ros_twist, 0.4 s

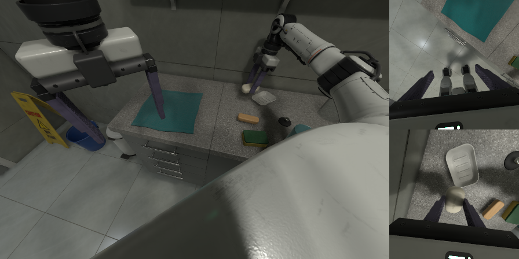R 497 -585 84, 6 11 -99, -89 45 0, 54. L 373 -12 254, 0 0 -100, 0 -100 0, 128. Camera 135 -38 477, 53 -31 -79, -51 -86 0

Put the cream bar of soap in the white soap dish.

right_twist: {linear: {x: -0.107, y: -0.126, z: -0.012}, angular: {x: -0.14, y: 0.04, z: 0.96}}
right_gripper: {position: 0.049}
left_twist: {linear: {x: 0.000, y: 0.000, z: 0.000}, angular: {x: 0.00, y: 0.00, z: 0.00}}
left_gripper: {position: 0.128}
